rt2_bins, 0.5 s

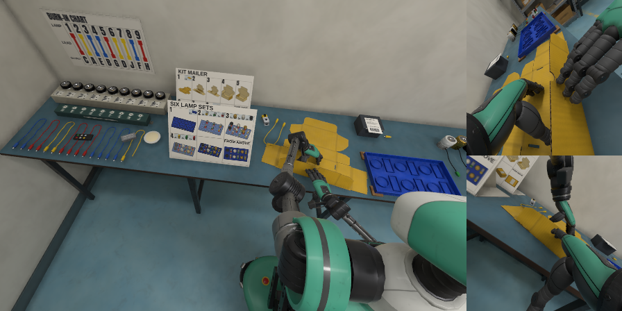R 436 40 813, 29 18 -94, 94 11 31, 96, tips 15 -37 106, 26 139 101, 4 143 111, -14 146 96, -37 121 87. L 593 33 815, 1 -3 -100, -17 99 -3, 96, tips 15 11 122, 21 -106 124, 4 -106 125, -13 -107 122, -28 -104 102. Base. Camera -78 386 1746, 58 4 -82, 13 -99 5

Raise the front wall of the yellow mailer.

0 128 128 128 128 128 128 0 128 128 128 128 128 128 128 130 125 124 121 136 128 128 128 128 128 128 128 128 128 22 128 128 128 128 128 128 128 128 128 128 128 128 128 128 128 128 128 128
